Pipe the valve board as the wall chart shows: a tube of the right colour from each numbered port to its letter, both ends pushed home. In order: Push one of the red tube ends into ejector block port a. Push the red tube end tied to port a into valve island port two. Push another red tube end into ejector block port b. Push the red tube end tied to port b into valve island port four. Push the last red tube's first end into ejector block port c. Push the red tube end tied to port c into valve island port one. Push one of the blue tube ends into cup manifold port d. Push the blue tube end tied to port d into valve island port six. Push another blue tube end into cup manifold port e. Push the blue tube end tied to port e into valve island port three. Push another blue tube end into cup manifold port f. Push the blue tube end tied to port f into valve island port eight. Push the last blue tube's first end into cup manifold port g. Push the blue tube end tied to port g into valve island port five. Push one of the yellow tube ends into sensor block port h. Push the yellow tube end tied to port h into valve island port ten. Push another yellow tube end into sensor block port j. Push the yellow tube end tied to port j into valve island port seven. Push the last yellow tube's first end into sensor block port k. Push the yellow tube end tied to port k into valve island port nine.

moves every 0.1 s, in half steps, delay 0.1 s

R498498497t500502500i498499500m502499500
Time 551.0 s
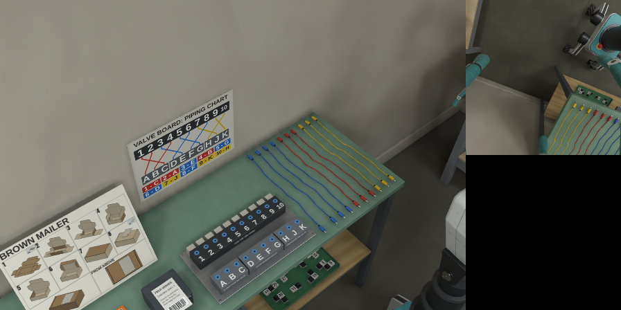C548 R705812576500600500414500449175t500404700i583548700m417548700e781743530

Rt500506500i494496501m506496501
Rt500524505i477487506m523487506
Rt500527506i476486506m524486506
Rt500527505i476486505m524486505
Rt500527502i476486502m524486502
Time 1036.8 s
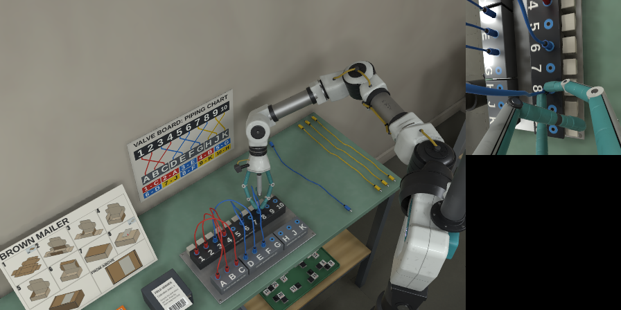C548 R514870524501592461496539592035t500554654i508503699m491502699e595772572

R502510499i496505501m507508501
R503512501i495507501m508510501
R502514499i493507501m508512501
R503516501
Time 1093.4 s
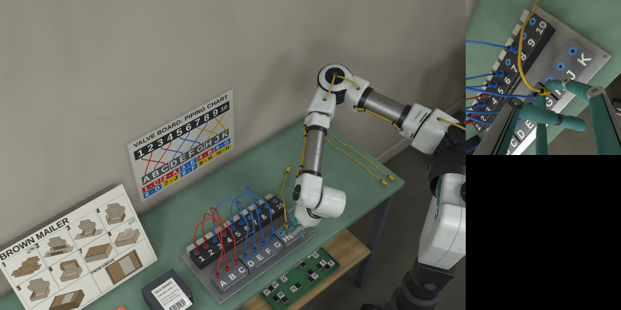C548 R536862498466588534560548436038t500554654i511503700m489502700e570760553

R483532518
R489518509
R497508502
R499500498
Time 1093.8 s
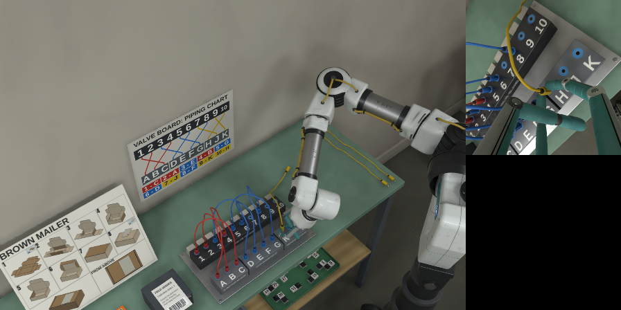C548 R533869502466588534560548436038t500554654i511503700m489502700e571764555

hold
hold
hold
R502500496507500503500
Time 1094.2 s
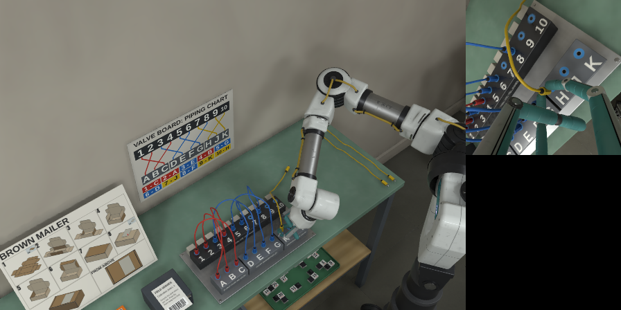C548 R532869502466588534560548436038t500554654i511503700m489502700e571764555

R501502494512500504500
R501506494518500505500
R500506493519502504500
R501506494519500504500
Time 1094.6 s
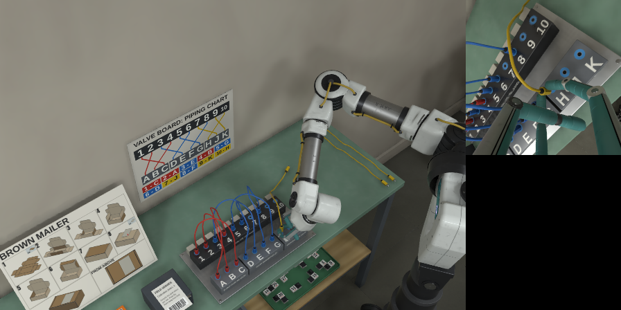C548 R532869502464585538560552439038t500554654i511503700m489502700e568765551

R501504494518500505500
R499506496512500504500
R501508497
R502508499
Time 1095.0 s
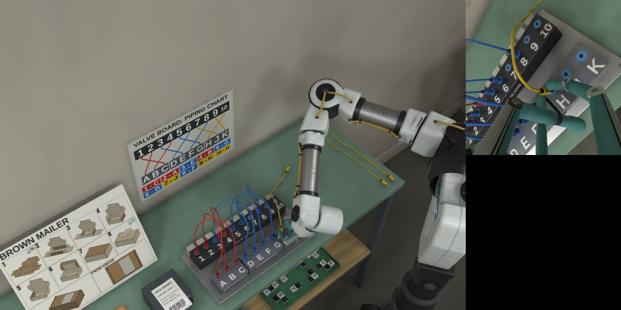C548 R532870501462580547558560445038t500554654i511503700m489502700e563767543

R502508499
R502506499
R501506497
hold
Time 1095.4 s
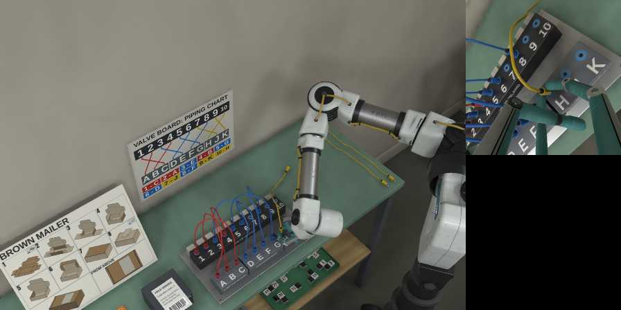C548 R532872502462580547558560445038t500554654i511503700m489502700e563768543

hold
hold
hold
hold
